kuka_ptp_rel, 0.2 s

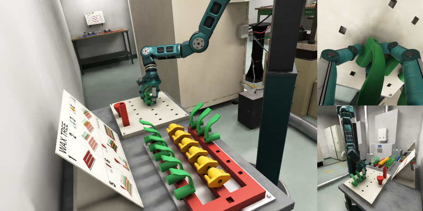R joints -12 21 68 36 -102 56, 472 157 902, 16 9 -98, 71 -70 5, 36, tips 0 -23 154, 23 14 155, -24 14 155. Torso joints 843. Base. Camera -58 1035 1369, 43 -78 -44, -90 -43 -13

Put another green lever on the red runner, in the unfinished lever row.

GRIP(20.7)
SET_thumb({thumb_x 0.0, thumb_y 3.5, thumb_z -1.6})
